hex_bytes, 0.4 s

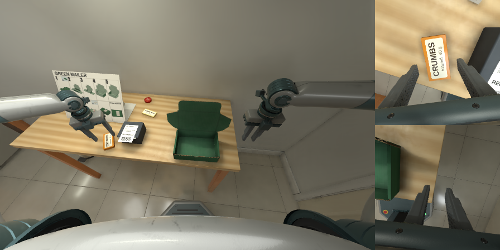R 290 504 315, 0 100 0, 100 0 -8, 32. L -466 592 380, 0 100 0, 92 0 38, 80. Base. Head 0 52. Camera 1475, 0 79 61, 100 0 0

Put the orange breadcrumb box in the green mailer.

800800800800800800BFA80780399180080080060C800800800800800
